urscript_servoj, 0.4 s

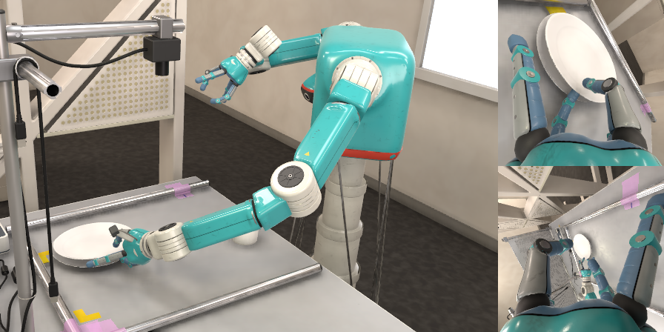R joints 77 6 -56 107 32 -106 -63, 422 102 341, 67 23 -71, -71 49 -51, 36, tips 0 -25 123, 96 0 109, 0 25 123, -96 0 109. L joints 19 55 -29 56 -40 36 -92, 544 495 42, 76 -45 -48, 43 -22 88, 11, tips 0 12 123, 88 0 115, 0 -12 123, -93 0 112. Torso joints 471. Camera 97 1638 792, 12 -91 -39, -99 -16 7
servoj([1.3512, 0.0961, -0.9692, 1.8589, 0.5505, -1.8492, -1.0914]) # right
rq_move(182) # right
set_thumb([0.000, -0.025, 0.123]) # right
set_index([0.096, 0.000, 0.109]) # right
set_middle([0.000, 0.025, 0.123]) # right
set_ring([-0.096, 0.000, 0.109]) # right
servoj([0.3239, 0.9528, -0.5074, 0.9706, -0.6941, 0.6253, -1.5981]) # left
rq_move(232) # left
set_thumb([0.000, 0.012, 0.123]) # left
set_index([0.088, 0.000, 0.115]) # left
set_middle([0.000, -0.012, 0.123]) # left
set_ring([-0.093, 0.000, 0.112]) # left
set_torso([0.471])

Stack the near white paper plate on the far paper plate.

set_thumb([0.000, -0.024, 0.123]) # right
set_ring([-0.095, 0.000, 0.109]) # right
servoj([0.2282, 1.0311, -0.4656, 1.0862, -0.6672, 0.6160, -1.5818]) # left
rq_move(231) # left
set_thumb([0.000, 0.012, 0.122]) # left
set_index([0.093, 0.000, 0.111]) # left
set_ring([-0.095, 0.000, 0.110]) # left
